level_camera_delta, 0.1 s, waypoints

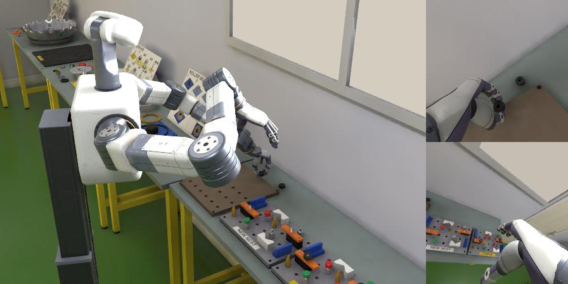R 115 672 1345, 0 100 0, 99 0 16, 96, tips 15 -12 123, 21 106 124, 4 106 125, -13 107 122, -28 104 102. L 199 1089 1895, 1 100 1, -84 2 -55, 20, tips 15 -29 124, 24 -64 125, 6 -64 125, -10 -41 58, -21 -40 52. Base. Camera 1126, 0 44 90, 100 1 0

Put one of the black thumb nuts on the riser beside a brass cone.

R500500499 L481467418500475500486t501487497i499506498m500506498r500500499l500500500 B500500500
